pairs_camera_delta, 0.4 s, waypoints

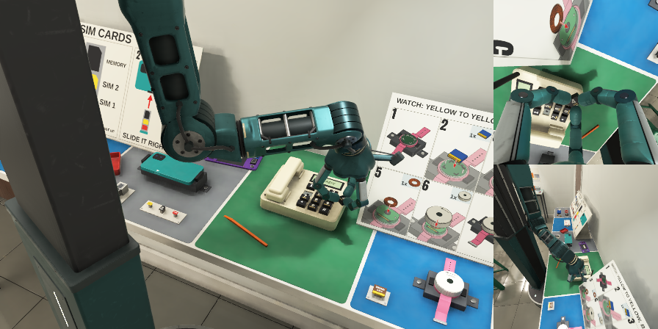R 207 79 974, 1 80 60, -58 49 -65, 14, tips 0 -17 137, 11 6 136, -14 8 137. Base. Camera 734, 0 -79 -61

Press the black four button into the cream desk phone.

position x=-55 y=-33 z=+59 rotation rx=+0.6 ry=-27.8 rz=-20.6 grip=-14 thumb thumb_x=+0 thumb_y=+6 thumb_z=-4 index index_x=-5 index_y=-3 index_z=-3 middle middle_x=+8 middle_y=-7 middle_z=-7 | base forward=+0 left=+0 turn_left=+0.0
